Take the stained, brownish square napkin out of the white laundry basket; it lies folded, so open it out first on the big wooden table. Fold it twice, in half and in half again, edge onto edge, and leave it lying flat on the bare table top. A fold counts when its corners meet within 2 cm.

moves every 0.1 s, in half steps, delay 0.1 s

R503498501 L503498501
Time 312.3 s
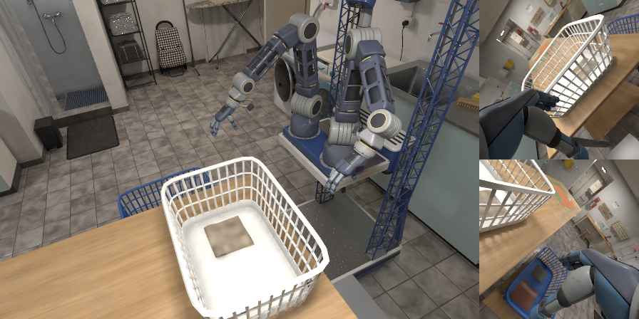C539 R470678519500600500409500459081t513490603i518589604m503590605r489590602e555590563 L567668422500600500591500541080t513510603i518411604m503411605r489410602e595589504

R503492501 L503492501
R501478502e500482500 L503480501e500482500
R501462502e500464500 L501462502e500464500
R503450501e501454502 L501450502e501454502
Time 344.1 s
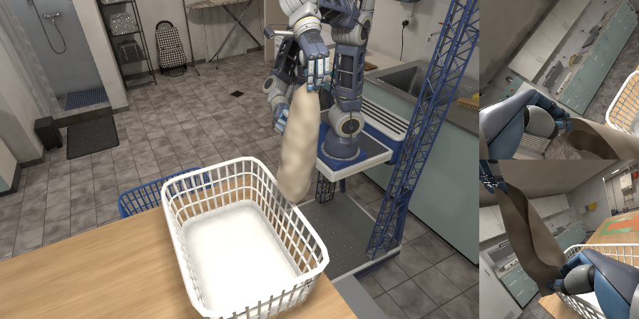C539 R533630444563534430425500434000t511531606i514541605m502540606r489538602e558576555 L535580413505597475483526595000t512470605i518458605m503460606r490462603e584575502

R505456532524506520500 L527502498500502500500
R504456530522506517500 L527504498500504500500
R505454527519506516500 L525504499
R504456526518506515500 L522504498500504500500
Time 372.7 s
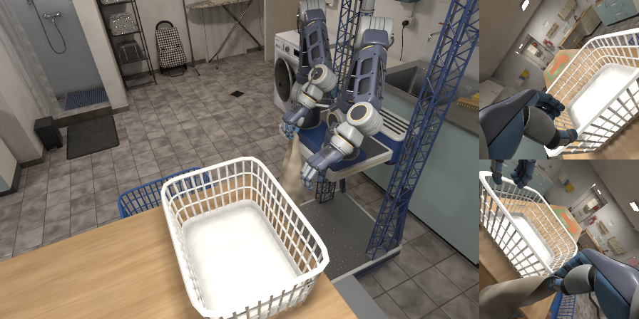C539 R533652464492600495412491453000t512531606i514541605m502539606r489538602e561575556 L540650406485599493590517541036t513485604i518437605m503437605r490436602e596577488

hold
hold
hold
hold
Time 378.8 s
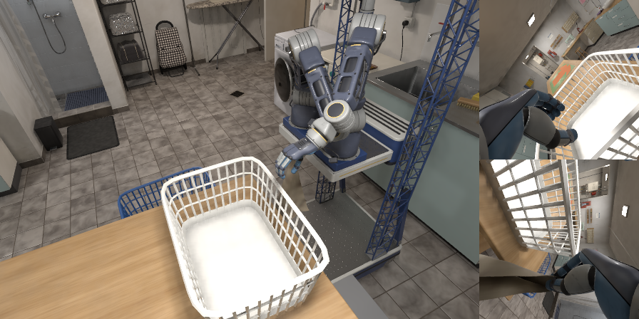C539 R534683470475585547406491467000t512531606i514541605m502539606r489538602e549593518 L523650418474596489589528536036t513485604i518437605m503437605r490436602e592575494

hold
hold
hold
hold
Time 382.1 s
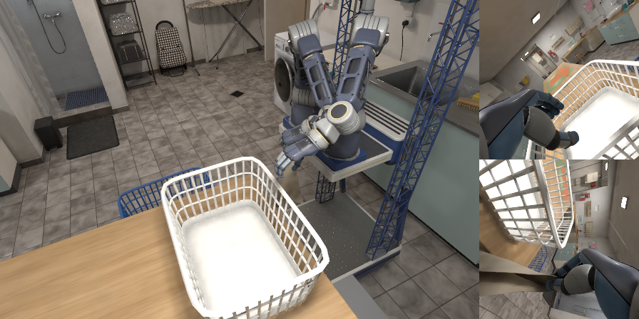C539 R529670477479585549404491475000t513531606i514541605m502539606r489538602e550587527 L523648418470595504588526540043t512489604i518433605m503433605r490432602e593576491

R469410545502518499500 L498494508531500509500
R463408543500518500500 L497496511534500510500
R462408542501518502500 L497496514535500512500
R463410536501520502500 L495498515535500512500
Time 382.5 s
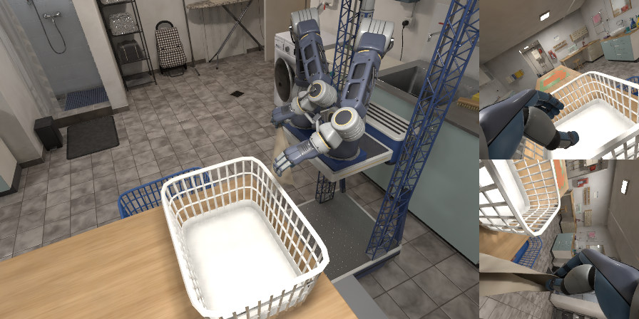C539 R523653485485585551401492486000t513531606i514541605m502539606r489538602e553580541 L522648420464590523586523545043t512489604i518433605m503433605r490432602e595577484

R465412531500520500500 L493500519535500512500
R462416526500520500500 L492504526535500512500
R460418522500518500500 L490508534535500512500
R456420520500518500500 L486510543535500512500
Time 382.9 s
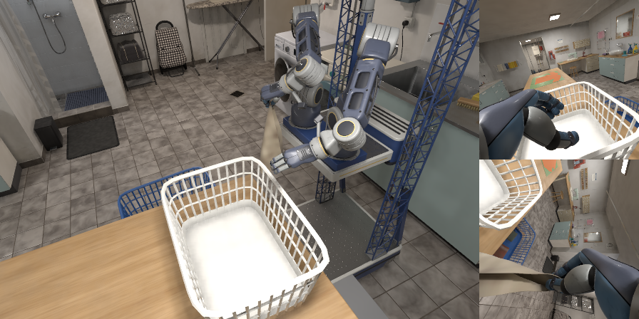C539 R514632492494585553400492502000t513531606i514541605m502539606r489538602e555578548 L520648426456576548584516551043t512489604i518433605m503433605r490432602e596579478

R451420516501520502500 L483516553535500512500e509508480
R446424512503520501500 L480520559534500510500
R444428508502518499500 L478524565534500510500
R447432504500518500500 L477524570532500511500
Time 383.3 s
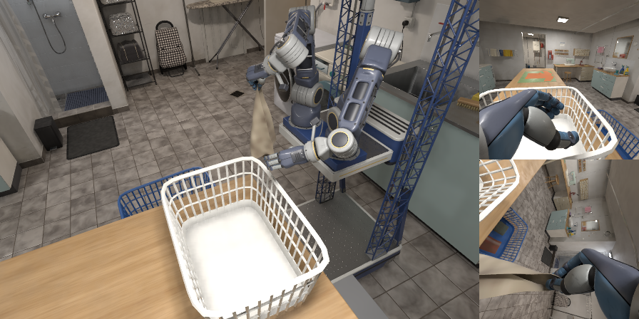C539 R504618495501584554401492514000t513531606i514541605m502539606r489538602e551579546 L516651436451560564583510555043t512489604i518433605m503433605r490432602e597581474

R447438502501516502500 L479524569530500510500
R454450497501514502500e477522458 L481522561526500508500
R461458498500512500500e496520451 L483520553521500508500
R472466496500510500500e506520452 L486516543518500506500
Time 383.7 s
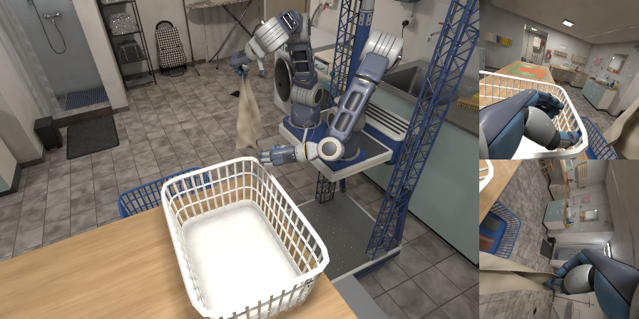C539 R493605494507584553404492526000t513532606i514541605m502539606r489538602e545583539 L510656450447541575583504556043t512489604i518433605m503433605r490432602e597583470

R477474497500506500500e506518459 L490512537514500503500
R484482500501504502500e504516467 L493510527509500504500
R491486501e503512477 L497506518507500503500
R497492499500502500500e500506488
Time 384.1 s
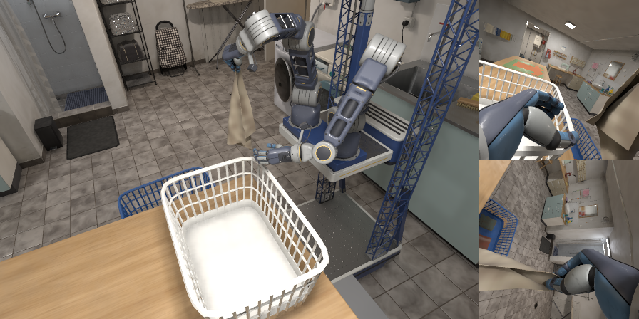C539 R487599494510584553405492532000t513532606i514541605m502539606r489538602e546586530 L507659458446530579582500557043t512489604i518433605m503433605r490432602e596585466

Re500500496
hold
hold
hold
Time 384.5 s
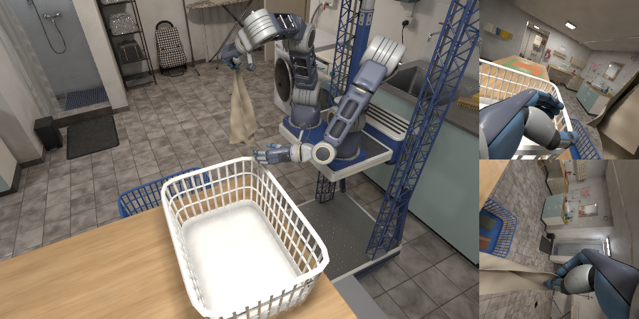C539 R487599493511584553406492532000t513532606i514541605m502539606r489538602e546587528 L507659459446529579583500556043t512489604i518433605m503433605r490432602e596585465

hold
hold
hold
hold
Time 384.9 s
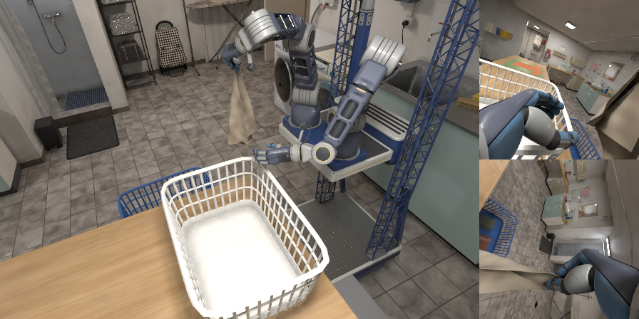C539 R487599493511584553406492532000t513532606i514541605m502539606r489538602e546587528 L507659459446529579583500556043t512489604i518433605m503433605r490432602e596585465

hold
hold
hold
hold
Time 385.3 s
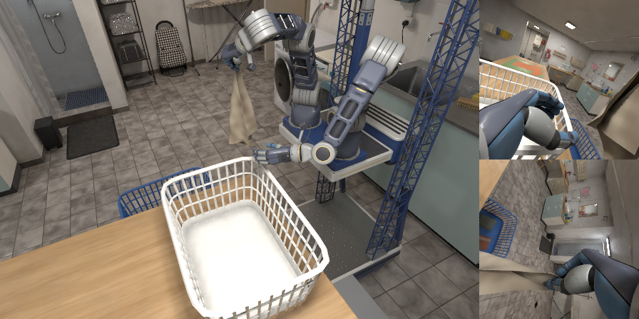C539 R487599493511584553406492532000t513532606i514541605m502539606r489538602e546587528 L507659459446529579583500556043t512489604i518433605m503433605r490432602e596585465

hold
hold
hold
hold
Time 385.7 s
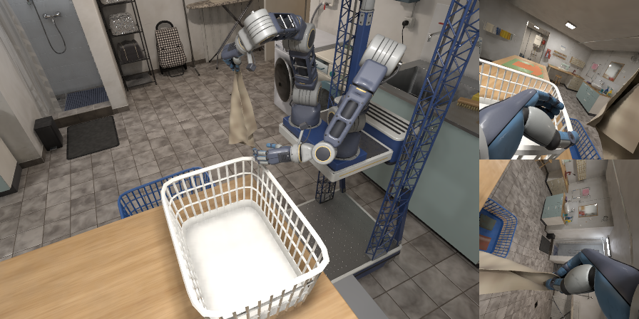C539 R487599493511584553406492532000t513532606i514541605m502539606r489538602e546587528 L507659459446529579583500556043t512489604i518433605m503433605r490432602e596585465

hold
hold
hold
hold
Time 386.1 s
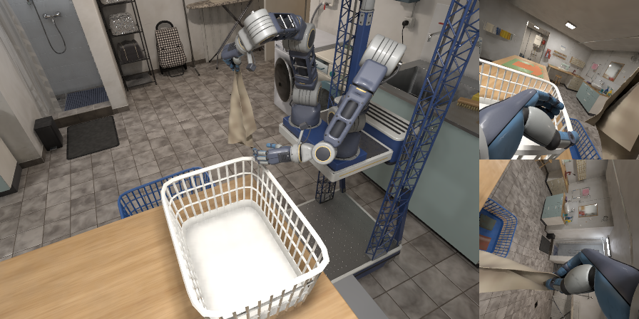C539 R487599493511584553406492532000t513532606i514541605m502539606r489538602e546587528 L507659459446529579583500556043t512489604i518433605m503433605r490432602e596585465

hold
hold
hold
hold
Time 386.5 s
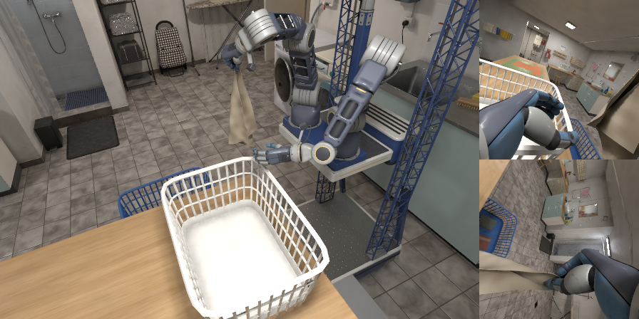C539 R487599493511584553406492532000t513532606i514541605m502539606r489538602e546587528 L507659459446529579583500556043t512489604i518433605m503433605r490432602e596585465

hold
hold
hold
hold
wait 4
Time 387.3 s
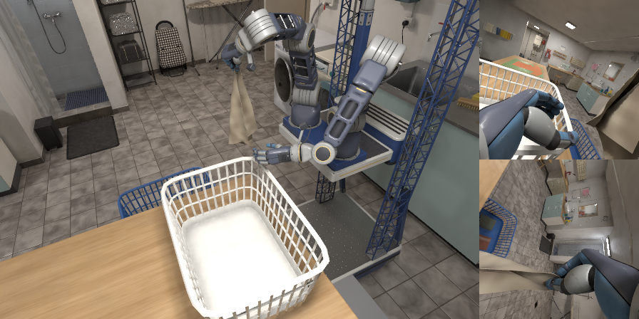C539 R487599493511584553406492532000t513532606i514541605m502539606r489538602e546587528 L507659459446529579583500556043t512489604i518433605m503433605r490432602e596585465

hold
hold
hold
hold
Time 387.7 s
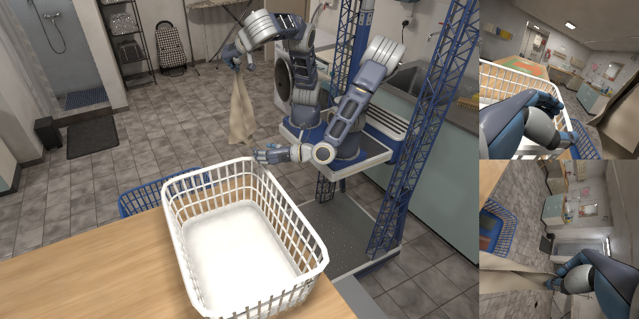C539 R487599493511584553406492532000t513532606i514541605m502539606r489538602e546587528 L507659459446529579583500556043t512489604i518433605m503433605r490432602e596585465

hold
L489498516500504500500t500495500i500502500m500501500r500505500
L475500529500508500500t501482497i499509499m500505499
L465500542500510500500t500493500i500503500m500502500
L462502549499508498500t502480495i500511498m501508498
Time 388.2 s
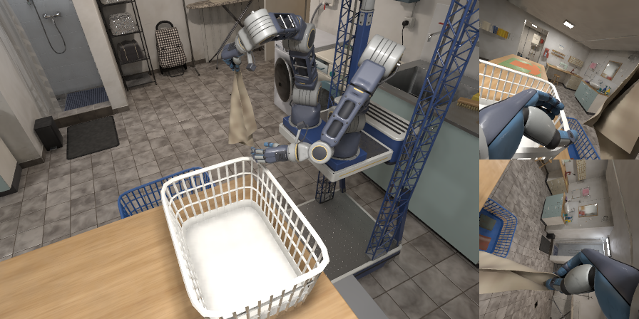C539 R487599493511584553406492532000t513532606i514541605m502539606r489538602e546587528 L505659461448529581584500554036t513483604i518436605m503434605r490436602e595586464

R502498503 L461504556499506498500t500506501i500499500m500502500
L464506557i500498501e481506495
L472510550m500498501
L482512539
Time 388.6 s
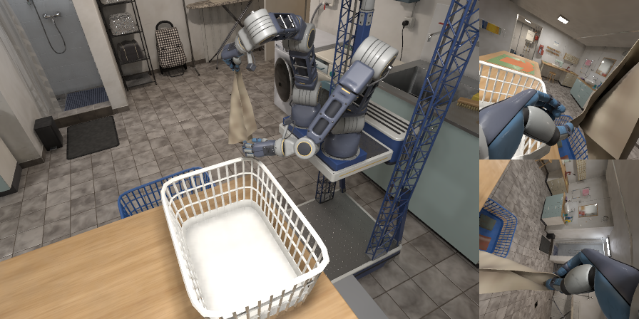C539 R487599493511584553406492532000t513532606i514541605m502539606r489538602e546587528 L496660472452529583587499550027t513478603i518439605m503439605r490437602e590586464

L487510529
L492506521
L497502511
hold
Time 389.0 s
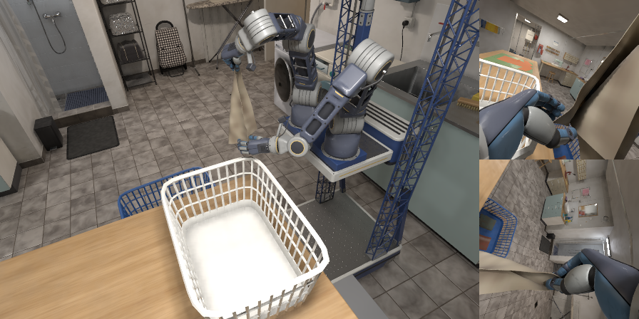C539 R487599493511584553406492532000t513532606i514541605m502539606r489538602e546587528 L493663479452529583586499550033t513483604i518437606m504438605r490437602e587587462

hold
Lt500495500i500506500m500505500r500505500
hold
Li500506500m500505500r500506500
Lt500497500i500506500m500505500r500506500
